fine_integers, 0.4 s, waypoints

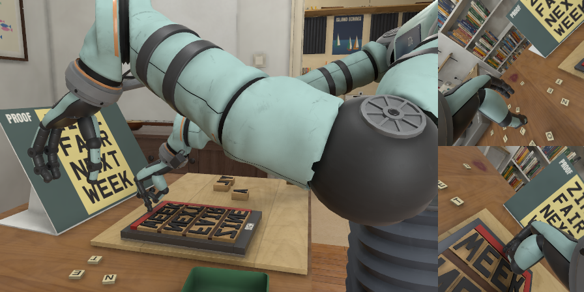R 608 90 54, 0 0 -100, 100 0 0, 0, tips 18 37 68, 15 38 104, 5 37 63. L 570 364 201, 0 0 -100, -100 0 0, 48, tips 13 -9 105, 18 -70 105, 4 -70 105. Base. Camera 261 720 313, 28 -94 -17, -96 -29 0
60767,9009,5374,-22188,-22240,-18,0,1767,3668,6763,1511,3773,10373,486,3695,6256,57043,36406,20120,-22192,22208,-36,4846,1274,-882,10462,1806,-6987,10537,353,-6990,10518,0,0,0

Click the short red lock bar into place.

60736,9057,5736,-22181,-22236,-15,0,1772,3693,6767,1469,3759,10400,484,3694,6246,57064,36405,20077,-22193,22210,-32,4904,1279,-850,10461,1805,-6915,10537,356,-7007,10521,17,-1,1
